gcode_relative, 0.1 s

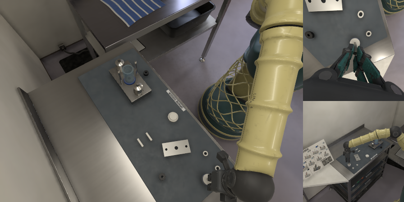R 850 1 104, 0 0 -100, -50 86 0, 11. Camera 995 -165 755, -34 -26 -90, -64 76 2

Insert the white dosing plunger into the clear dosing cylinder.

G91 G1 X-0.3 Y0.7 Z4.5 A0.0 B0.0 C0.0 S0.0
